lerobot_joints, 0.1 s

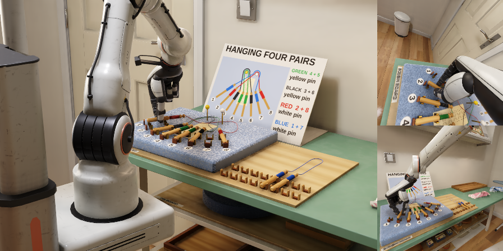R joints -34 20 104 24 39 -70, 511 400 92, -4 -8 -100, 36 93 -8, 0, tips 22 52 176, 23 81 178, 9 64 89, -15 61 80, -31 59 72. Torso joints 453. Camera -602 -1124 713, 60 73 -33, 78 -63 0
{"j1.pos": -33.6, "j2.pos": 19.8, "j3.pos": 104.5, "j4.pos": 24.4, "j5.pos": 38.9, "j6.pos": -70.2, "grip.pos": 0, "thumb_x.pos": 22.1, "thumb_y.pos": 51.9, "thumb_z.pos": 176.3, "index_x.pos": 22.6, "index_y.pos": 80.9, "index_z.pos": 178.5, "middle_x.pos": 9.1, "middle_y.pos": 63.8, "middle_z.pos": 89.1, "ring_x.pos": -14.6, "ring_y.pos": 60.8, "ring_z.pos": 79.7, "little_x.pos": -31.1, "little_y.pos": 59.2, "little_z.pos": 72.4, "t1.pos": 453.4}

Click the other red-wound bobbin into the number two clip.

{"j1.pos": -33.6, "j2.pos": 20.1, "j3.pos": 104.7, "j4.pos": 25.1, "j5.pos": 38.3, "j6.pos": -70.6, "grip.pos": 0, "thumb_x.pos": 24.5, "thumb_y.pos": 67.3, "thumb_z.pos": 171.4, "index_x.pos": 24.7, "index_y.pos": 67.3, "index_z.pos": 174.1, "middle_x.pos": 9.0, "middle_y.pos": 63.7, "middle_z.pos": 89.0, "ring_x.pos": -15.0, "ring_y.pos": 61.3, "ring_z.pos": 79.4, "little_x.pos": -30.1, "little_y.pos": 58.5, "little_z.pos": 72.9, "t1.pos": 453.4}
